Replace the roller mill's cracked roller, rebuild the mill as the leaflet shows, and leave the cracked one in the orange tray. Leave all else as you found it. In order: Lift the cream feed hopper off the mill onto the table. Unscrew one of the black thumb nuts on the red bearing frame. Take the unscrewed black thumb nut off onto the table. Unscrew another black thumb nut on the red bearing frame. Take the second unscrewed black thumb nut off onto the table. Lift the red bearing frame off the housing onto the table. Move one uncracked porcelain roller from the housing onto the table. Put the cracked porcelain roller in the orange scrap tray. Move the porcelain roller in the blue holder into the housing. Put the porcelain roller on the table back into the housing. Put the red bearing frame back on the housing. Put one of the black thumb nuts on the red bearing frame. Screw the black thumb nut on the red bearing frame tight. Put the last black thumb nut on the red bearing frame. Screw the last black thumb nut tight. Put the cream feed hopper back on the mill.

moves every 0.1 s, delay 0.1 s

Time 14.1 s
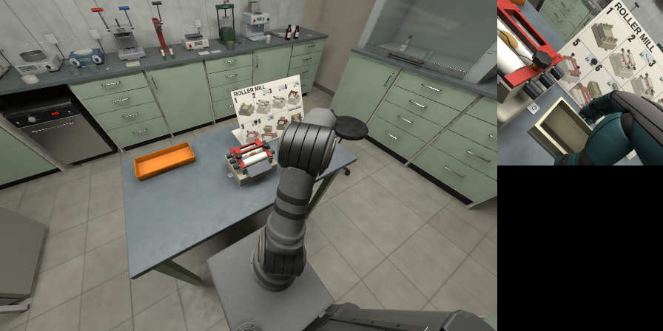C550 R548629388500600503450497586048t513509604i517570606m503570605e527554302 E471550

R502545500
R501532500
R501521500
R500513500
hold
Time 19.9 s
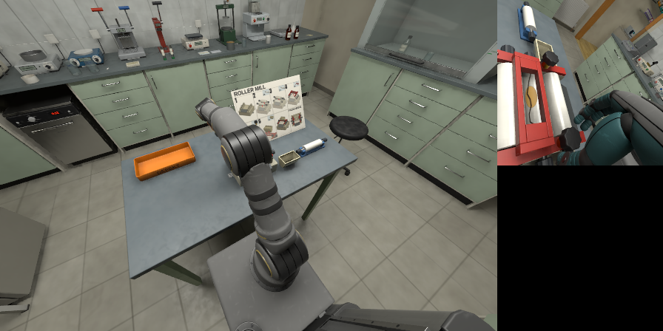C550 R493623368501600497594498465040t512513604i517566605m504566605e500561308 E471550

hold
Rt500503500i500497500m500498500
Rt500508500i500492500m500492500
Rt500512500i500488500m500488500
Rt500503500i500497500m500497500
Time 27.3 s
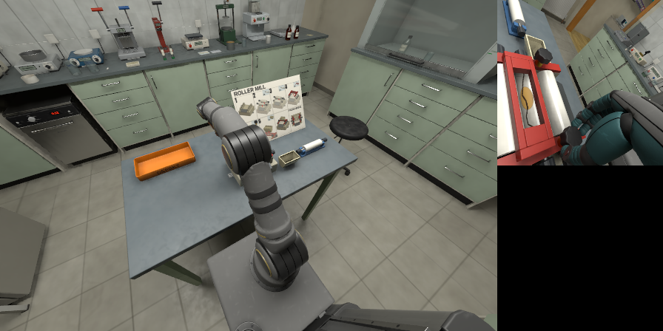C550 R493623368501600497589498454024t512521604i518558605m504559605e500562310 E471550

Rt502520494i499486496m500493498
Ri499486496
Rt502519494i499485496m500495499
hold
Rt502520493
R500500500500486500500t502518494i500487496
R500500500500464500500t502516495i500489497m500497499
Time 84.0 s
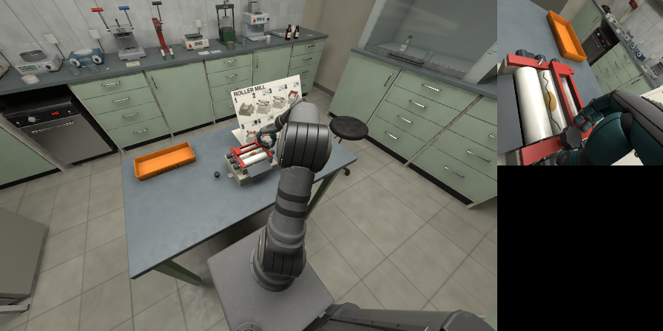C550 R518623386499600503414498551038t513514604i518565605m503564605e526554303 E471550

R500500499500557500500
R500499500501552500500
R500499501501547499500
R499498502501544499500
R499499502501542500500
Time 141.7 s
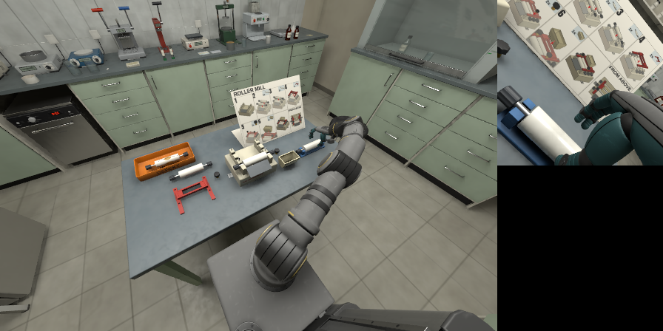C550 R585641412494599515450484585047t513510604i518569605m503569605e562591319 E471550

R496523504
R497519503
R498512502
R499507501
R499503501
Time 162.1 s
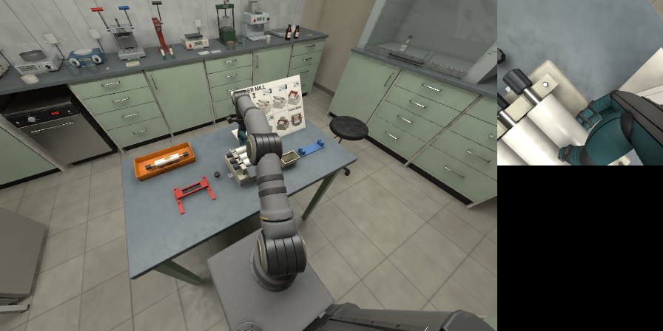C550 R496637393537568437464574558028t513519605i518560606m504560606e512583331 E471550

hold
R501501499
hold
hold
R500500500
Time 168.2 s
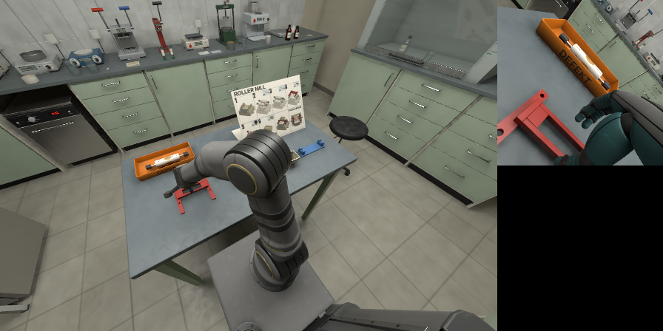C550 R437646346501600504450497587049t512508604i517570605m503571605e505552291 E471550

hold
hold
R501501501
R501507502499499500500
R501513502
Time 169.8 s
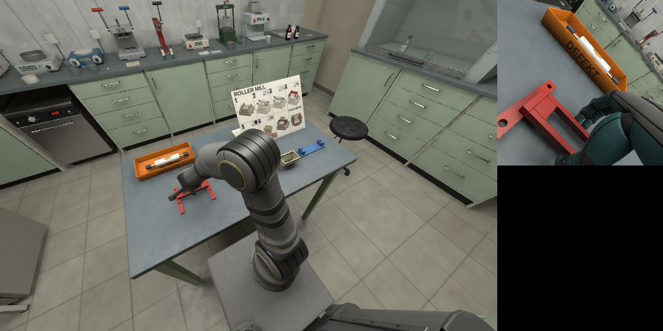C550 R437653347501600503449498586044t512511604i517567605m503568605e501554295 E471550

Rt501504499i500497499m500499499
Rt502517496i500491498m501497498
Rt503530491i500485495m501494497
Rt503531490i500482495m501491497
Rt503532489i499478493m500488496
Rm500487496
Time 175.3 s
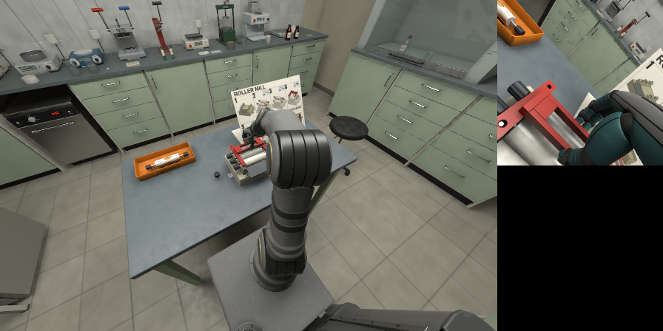C550 R500625387501600502449498586033t512517604i517562605m503562605e520550293 E471550

R500506501
R500508501
R501508501
hold
hold
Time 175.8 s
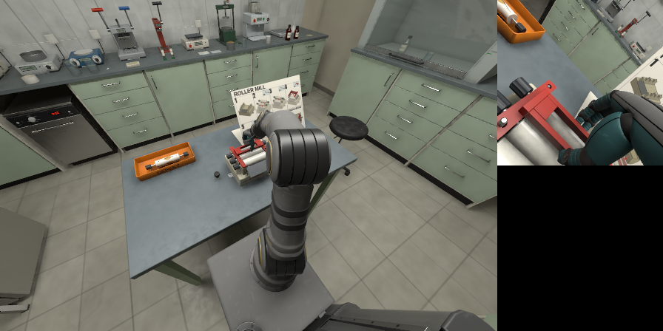C550 R500628387501600502449498586033t512516605i517561605m503562605e520551294 E471550

R500501501
hold
hold
R500500501
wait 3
Rt501521495i500487497m500493498
Rt500504500i500498500m500499500
Rt500499500i500501500m500501500
Rt500499500i500502500m500502500
Rt500499500i500502500m500502500
Rt500498500i500502500m500503500
Rt500493499i500507500m500507500
Rt500491499i500508500m500508500
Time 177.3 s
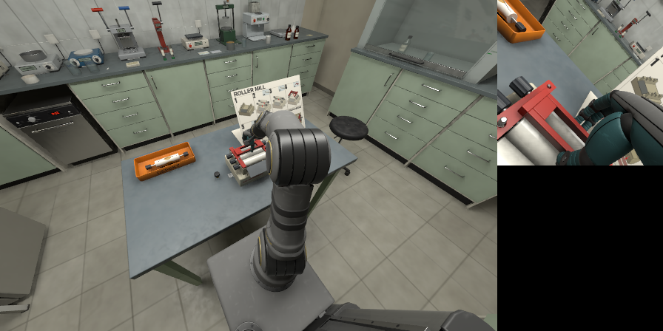C550 R500628387501600502449498586039t512513605i517564605m503565605e520551294 E471550

Rt500494500i500506500m500505500
Rt500498500
R500496500
R500486500m501500500
R494477497500499500500t501505500i500496500m501495500
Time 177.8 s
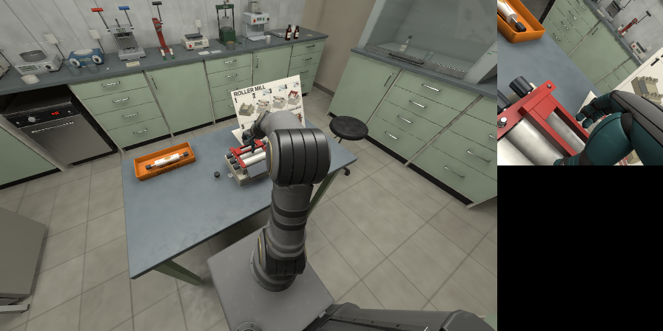C550 R500628387501600502449498586053t512506604i517572605m503572605e520551294 E471550

R479475489500496500500t501506500i500495500
R464480480500493500500m500495500
R450491471500490500500m500499500
R444500468500489500500t501512499i500492499m500496499
R441506466500488500500t500501500i500499500m500499500
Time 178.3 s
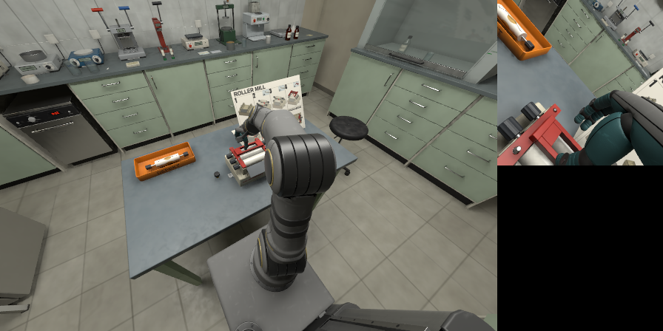C550 R490620382501600503444498583043t513511604i517567605m504567605e519549287 E471550

R442513468500488500500
R446524470500489500500
R454537476500491501500
R468550484500494501500
R482555491500496501500
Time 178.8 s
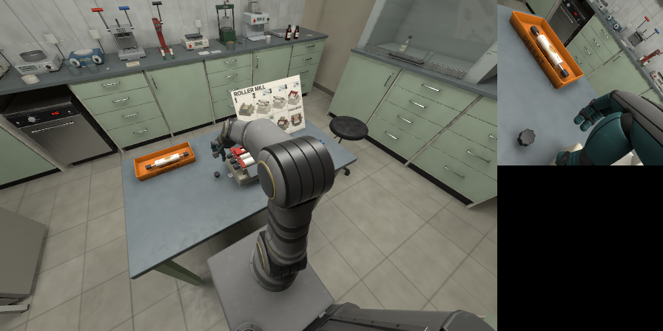C550 R467627369500600503432498573040t513513604i517566605m504565605e517549285 E471550

R493547497
R498533500
R500518500500500500500
hold
hold
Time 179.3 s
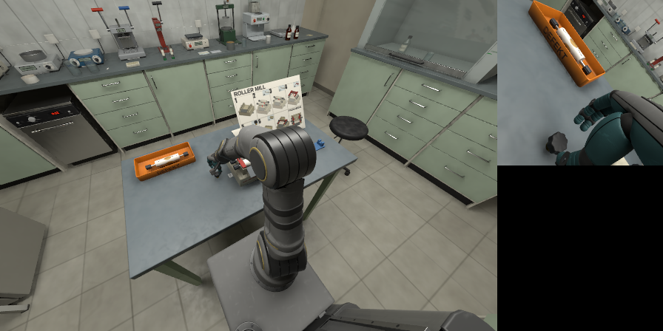C550 R462644366500600503429498570040t513513604i517566605m504565605e514551295 E471550

R500500501
hold
R500500501
R500505501
R499511501
R499515501
R499516502
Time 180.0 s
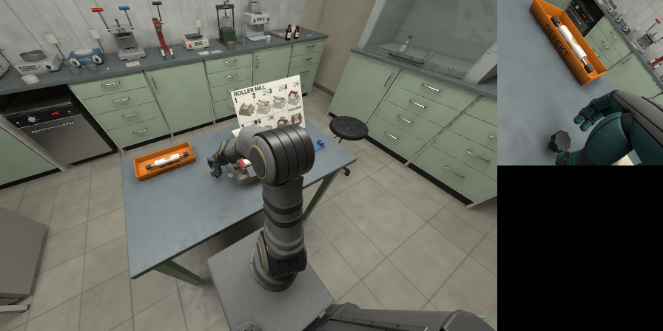C550 R462646366500600503429498570040t513513604i517566605m504565605e514552296 E471550

R500513502
R500510501
hold
R500503500
hold
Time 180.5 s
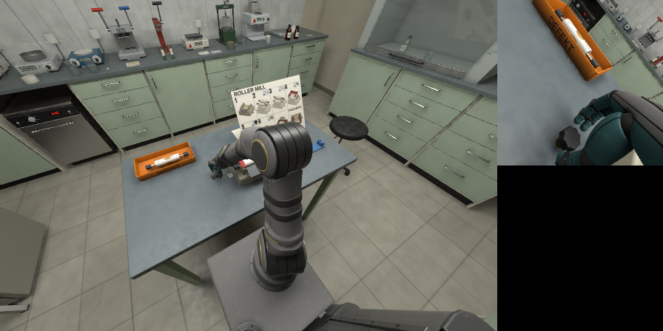C550 R462651367500600503429498571040t513513604i517566605m504565605e515554301 E471550

Rt500501500i500498500m500498500
Rt500507500i500493500m500492500
Rt500512500i500488500m500488500
Rt500511500m500495500
Rt500503500i500495500m500494500
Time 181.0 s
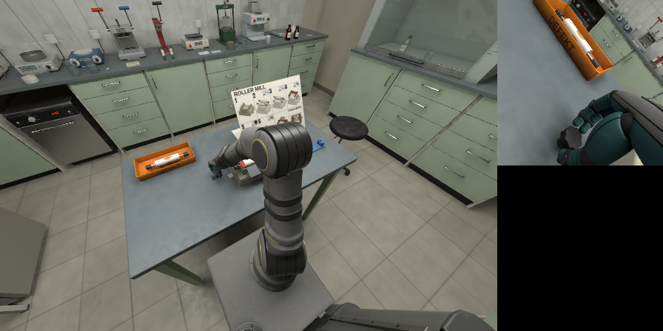C550 R462651367500600503429498571028t513518604i517560605m504559606e515554301 E471550

Rm500499499
Rt501505498i500495498m500497499
Rt501512497i500492498m500497499
Rt501513497i500492498m500496499
Rt501513497i500491498m500496499
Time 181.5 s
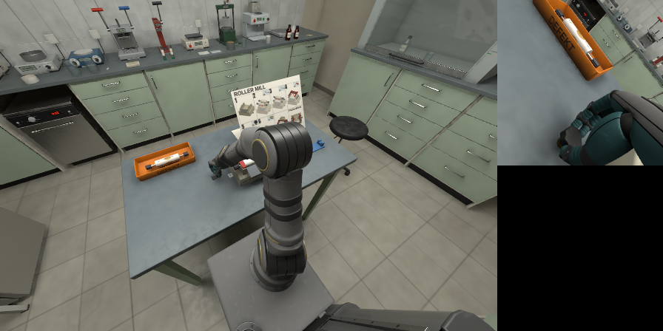C550 R462651367500600503429498571021t513521604i518556605m504555605e515554301 E471550

Rm500495498
Ri499490497
Rt501513496
hold
hold
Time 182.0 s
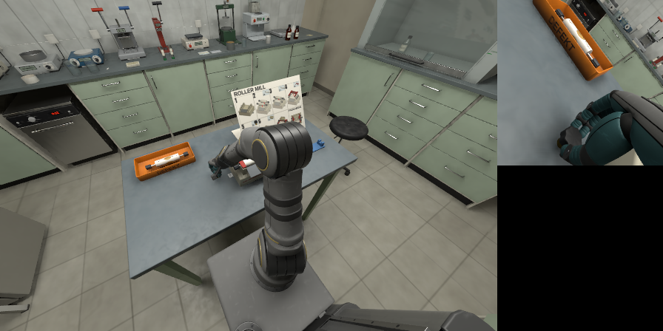C550 R462651367500600503429498571020t513522604i517555605m503554605e515554301 E471550

R500492501
R501483501
R501468501
R503457501500497500500
R510447501500486500500
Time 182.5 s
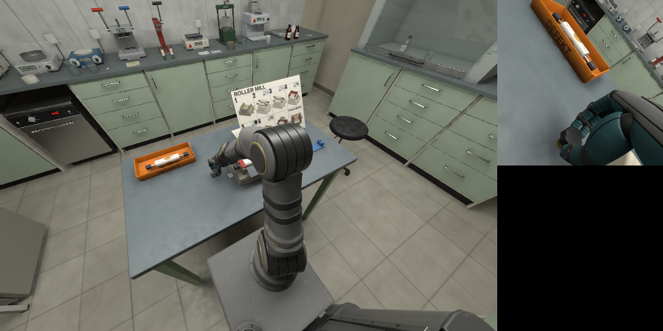C550 R462647367500600503429497570020t513522604i517555605m503554605e514552297 E471550

R518443502500472500500
R526449504500457500500
R530458505500445500500
R533469505500438500500
R535477505499436500500
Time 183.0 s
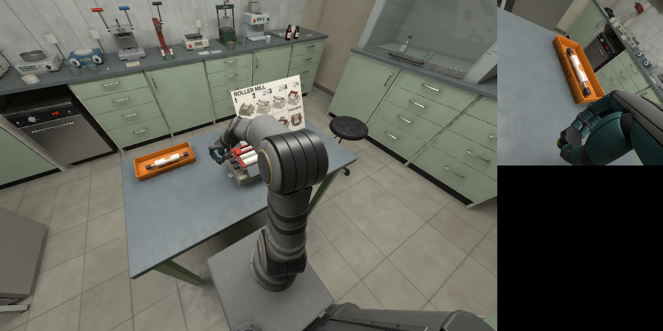C550 R468626367499600503407498537020t513522604i517555605m503553605e518550291 E471550

R537483505499435500500
R538486505499435500500
R537486505499436500500
R534487505499439500500
R524493504499447500500
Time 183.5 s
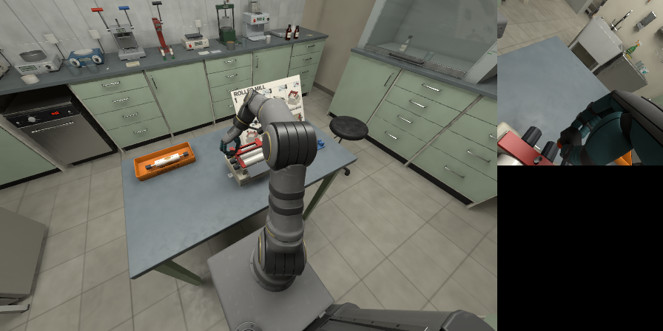C550 R483618366497600502414499449020t513522604i517555605m503553605e520557308 E471550

R513500502499457500500
R505507501499473500500
R501509500499486500500
R500508500
hold
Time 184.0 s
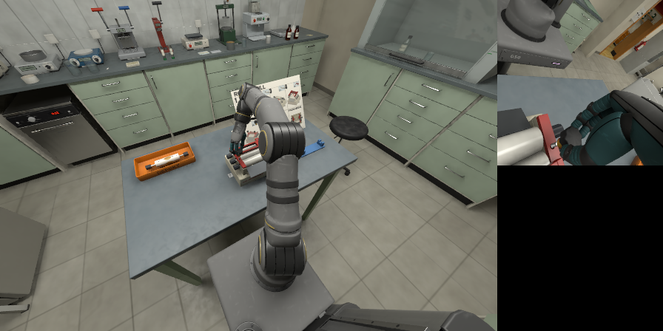C550 R491618366497600499453498412020t513522604i517555605m503553605e519565318 E471550

hold
hold
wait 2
R501500500500500501500
R501501500501500502500
R500502500
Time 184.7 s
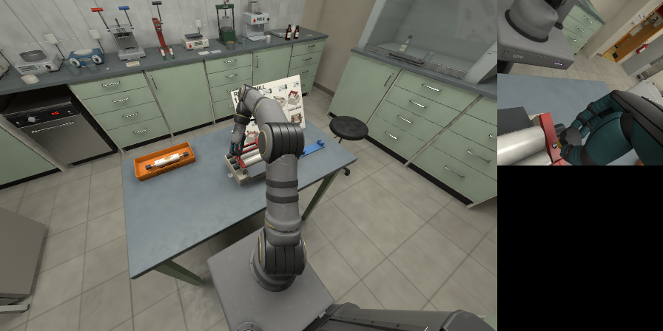C550 R491619366497600499454498411020t513522604i517555605m503553605e519565318 E471550

R500503500501500502500
R500504499
R500505499
R500506500
R499506501
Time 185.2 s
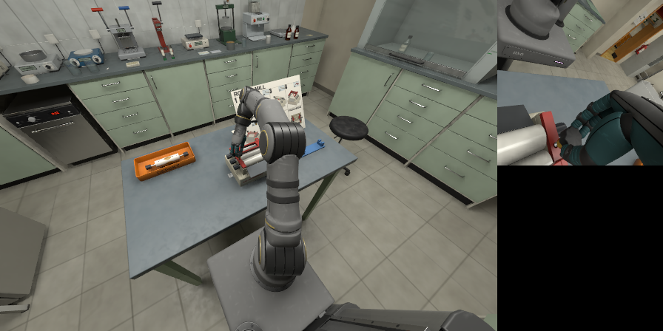C550 R491620366495600500454498411020t513522604i517555605m503553605e520564318 E471550

R500506501
R500505500
R500505500
hold
hold
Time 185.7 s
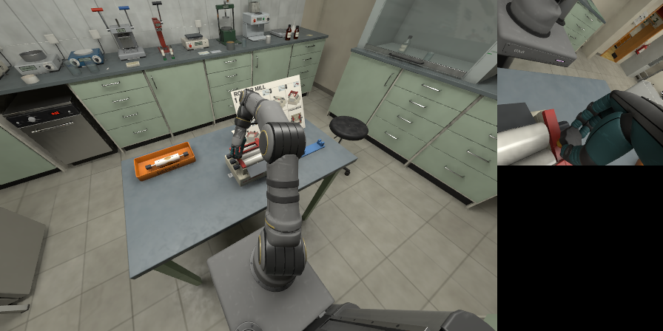C550 R490623366495600500454497411020t513522604i517555605m503554605e520565318 E471550

hold
R500500501499522500500
R500500501499545500500
R500500500499563500500
R501500500499570500500
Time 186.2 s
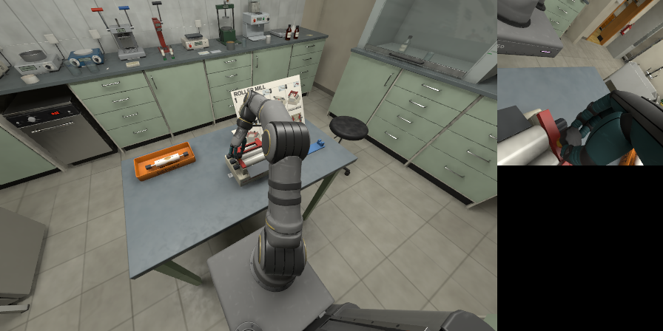C550 R489623366495600501432497427020t512522604i517555605m503554605e521563316 E471550

R501500500498571501500
R501500500498570501500
R501500501499566501500
R500500500499562500500
R500500500499557500500
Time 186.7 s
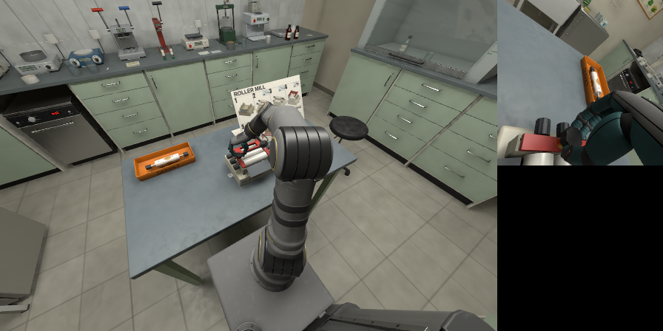C550 R488623368497600503401496515020t512522604i517555605m503554605e522552297 E471550

R500500500499553500500
R500500500500550500500
R500500500500549499500
R501500500500548499500
R500500500500546500500
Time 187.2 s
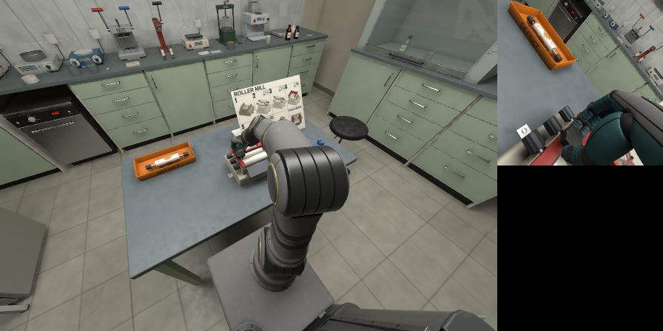C550 R489623370500600503438498578020t512522604i517555605m503554605e520548280 E471550

R500500500500545500500t503513497
R499500500500543500500
R499500500500545499500
R499501500500548499500
R500501500501553499500
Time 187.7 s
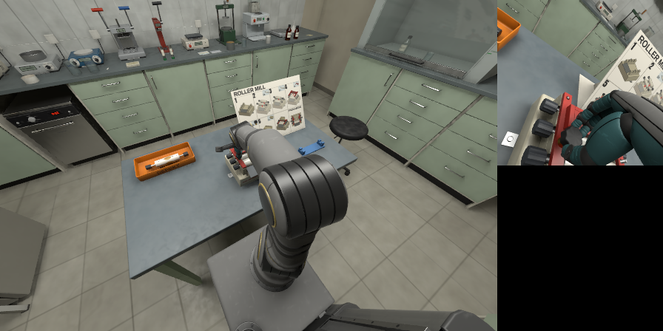C550 R490623371501600501496499600020t512523604i517556605m503554605e517548274 E471550

R500500500501560499500
R500500501501566499500e511508555
R499500501501570499500
R500500501501571499500
R500500501501572498500
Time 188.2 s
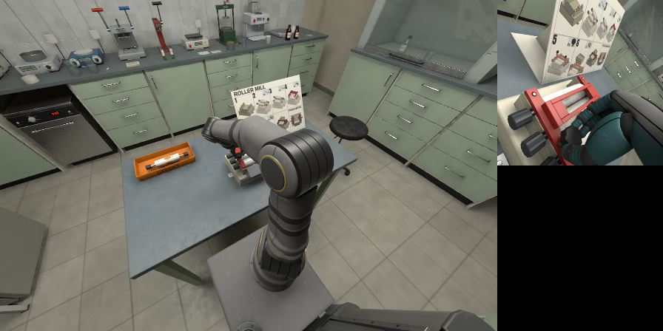C550 R492623370501600499574499567020t512522604i517556605m503554605e518549289 E471550

R500501501500572498500
R499501500499572498500e487534556
R499501500499564498500t502507499i500494499m500497500
R500501500499549499500t500501500i500499500m500499500e486521526
R500500500499520499500t500499500i500501500m500501500
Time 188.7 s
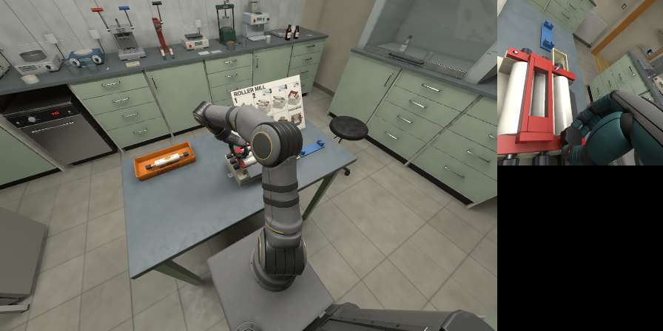C550 R493623368501600498597498476021t512522604i517556605m503554605e515561313 E471550

R500500500499484500500t500499500i500502500m500502500
R500500501500454500500t501498500i500502500m500503500
R500500500500437500500t501497500i500503500m500503500
R500499500500431500500t501493500i500506500m500508500
R500499500500429499500t501495500
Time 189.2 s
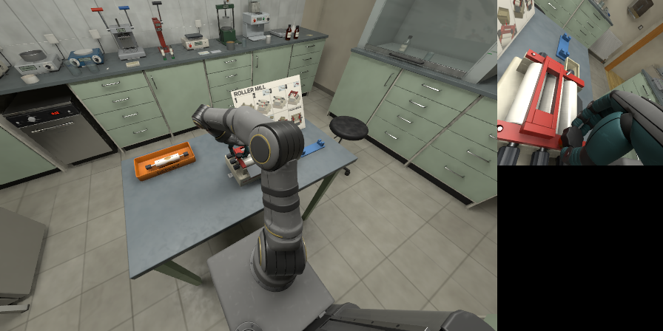C550 R493623369502600498599499512027t512519604i518559606m503558605e515558309 E471550

R500499500501429499500
R500500499501429499500
R500500499500431500500
R500500499500434500500
R501499501501440501500
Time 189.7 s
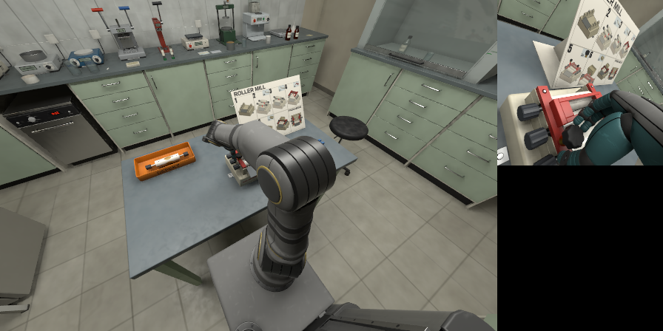C550 R491624370503600500543499590037t513514604i518564606m503564605e517548284 E471550

R501498502502447501500
R501497503502452501500
R501497504502455501500
R501498503501456501500
R500499503501455500500
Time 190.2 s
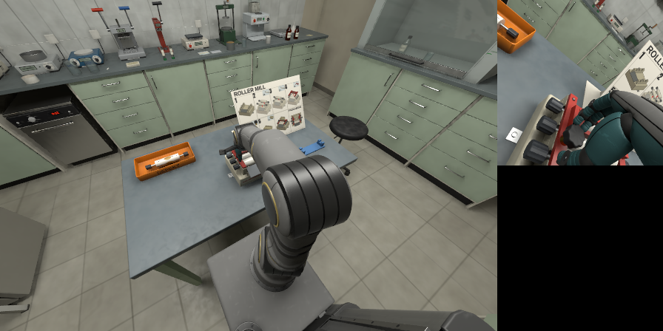C550 R490623370502600502472498596037t513514604i518564606m503564605e518548275 E471550

R499499503501454500500
R499498503501452501500
R499499502501451501500
R500499501501449501500
R500500501501448501500
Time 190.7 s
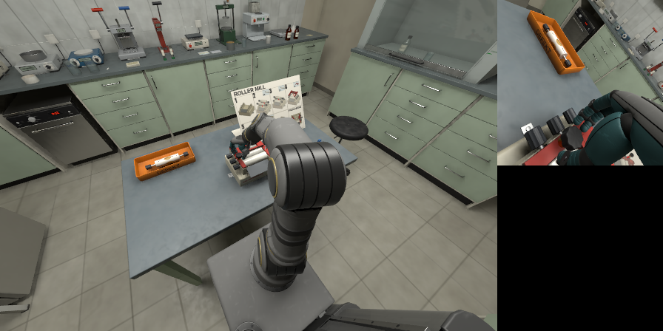C550 R489623369500600503419498558037t513514604i518564606m503564605e520548283 E471550

R501500501500444501500
R500500500500439500500e506517550
R500500500500434500500
R501500500500431500500
R501500501499430500500
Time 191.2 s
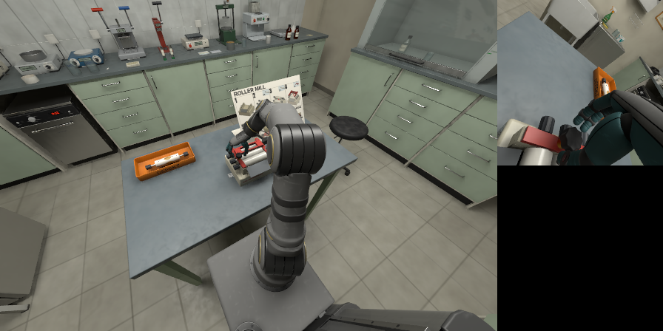C550 R488623367497600502402498478037t513514604i518564606m503564605e521553300 E471550

R501501501499430500500t500502500i500497500m500498500
R500500500499443500500t500507500i500492500m500493500
R500500500499459500500t500511500i500494500m500489500
R500500500500477500500t500507500i500494500m500495500
R500500500i500495500m500495500
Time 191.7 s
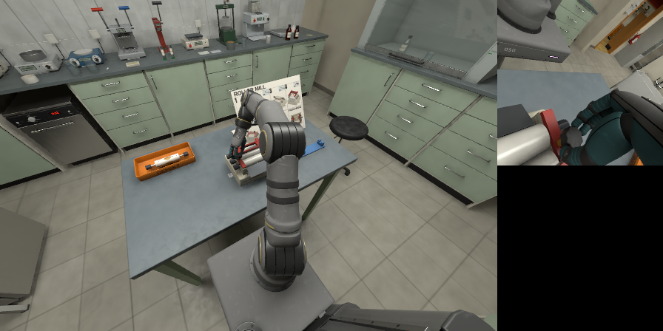C550 R490623366496600499449497414024t513521604i518558606m503557605e519564317 E471550

Rt500502499i500496499m500500499
Rt500507498i500493498m500498499
Rt501513496i500491497m501497498
hold
R500500500500508500500t500513497i500491498m500496499
R500499500500529500500
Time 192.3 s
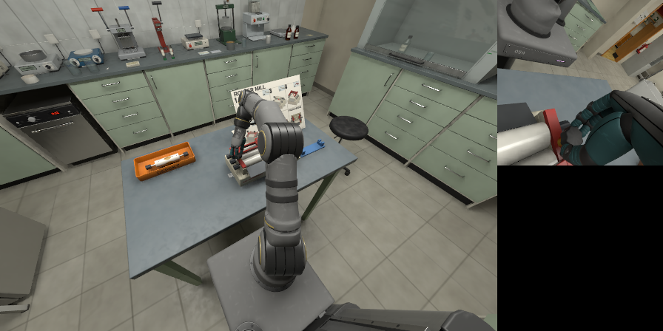C550 R490623366496600499454498411020t513522604i518556605m504555604e519565318 E471550

R500499500500550500500
R500499500500564500500t501513497i499491497
R500499500499570500500
R500500501499571501500
R500500501500569501500
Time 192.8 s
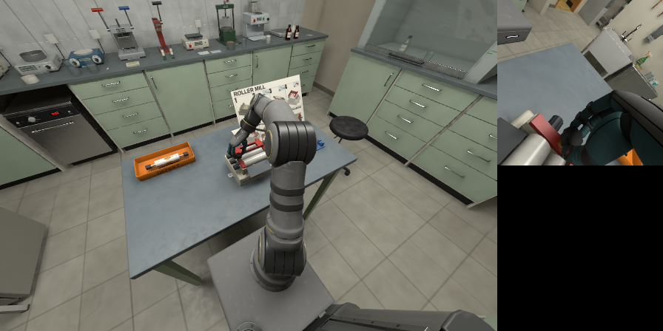C550 R489623367497600501410498456020t512522604i518555605m503554605e522557308 E471550

R500500501500564500500t503514496i499492498
R500499501500559500500
R500499501500555500500
R500499501501552500500
R500499501500549500500
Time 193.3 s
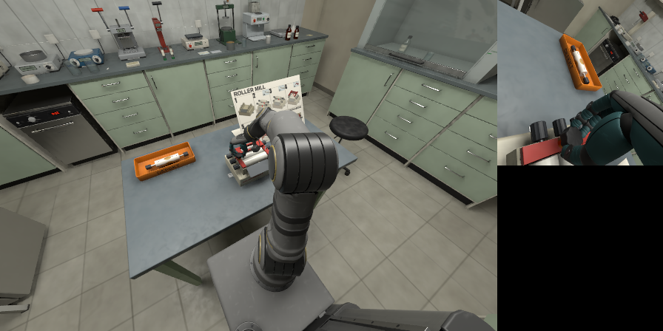C550 R488623369499600502410498543020t512522604i518555605m503554605e521549288 E471550

R500500501500548500500
R500500501500546500500
R499500500501545500500
R499500500501544500500t503512497i499490497
R499500501501544500500
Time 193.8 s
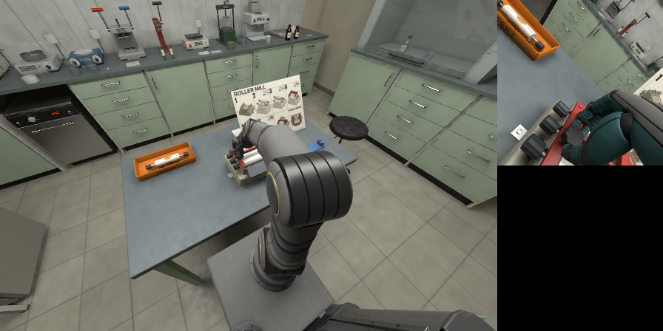C550 R490623370501600502458499591020t512523604i518556606m503555605e519548276 E471550

R499500501500546499500
R500500501500549499500
R500500501500555499500
R500500502501562499500
R500499502502567499500
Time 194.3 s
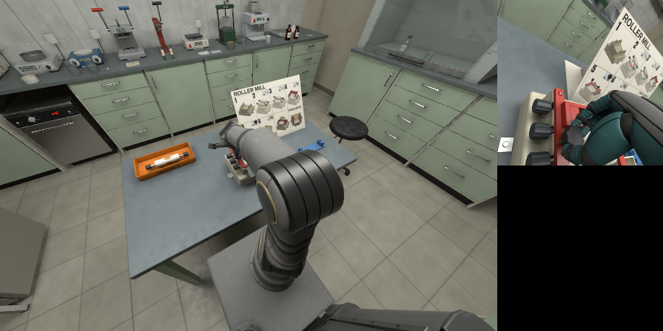C550 R491623371502600500522499597020t512523604i518557606m503555605e516548278 E471550

R500499502502570498500e504516567
R500500502501572498500
R500500502500573499500
R500500501499573499500
R500500501499572499500t504511497i499491497
